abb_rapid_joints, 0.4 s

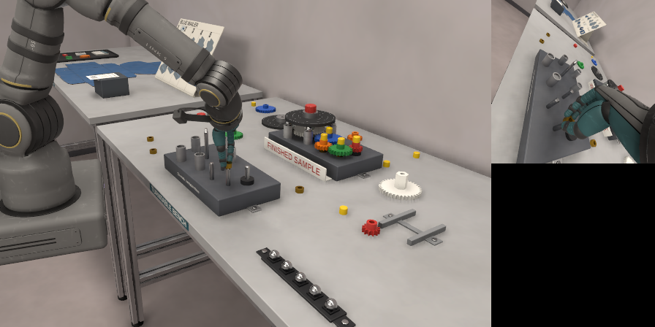R joints 32 14 10 115 42 57 -112, 427 -35 96, 0 0 -100, 42 91 0, 10, tips 12 27 104, 18 46 105, 4 52 105. Torso joints 505. Base. Camera 205 -860 457, 28 87 -40, 95 -31 0
MoveAbsJ [31.6,14.3,10.1,114.6,42.4,57.2,-112.5], vmax, fine, tool0;
g_MoveTo 9.8;
Set_thumb [12.2,26.8,104.0];
Set_index [18.0,45.9,104.8];
Set_middle [3.8,52.4,105.3];
Set_torso [505.0];
Set_base [0.0,0.0,0.0];

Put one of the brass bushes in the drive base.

MoveAbsJ [31.6,15.2,10.1,114.9,42.8,56.3,-113.3], vmax, fine, tool0;
g_MoveTo 0.0;
Set_thumb [14.2,37.8,101.0];
Set_index [16.9,40.9,102.6];
Set_middle [3.8,45.4,102.3];
